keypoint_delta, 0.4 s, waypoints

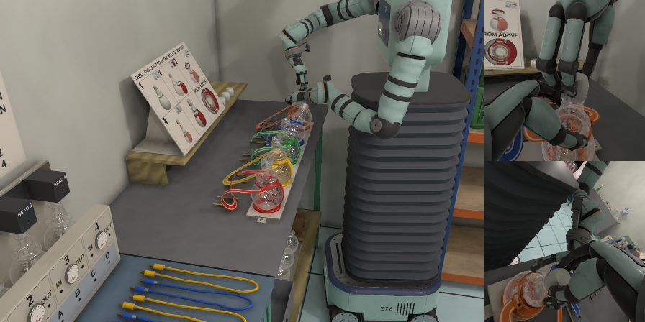R 201 618 1766, 0 100 1, 24 1 -97, 27, tips 12 18 104, 19 57 105, 5 59 105. L 197 679 1762, 13 64 76, 97 8 -23, 55, tips 13 -2 105, 20 -66 105, 6 -75 105. Base. Camera 1596, -2 47 88, 100 5 0

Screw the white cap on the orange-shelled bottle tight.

R500504500531500480470500518t502522494i499491497m500488496 L500499500486500503513502497t500487500i499507499m500506499 B500499500
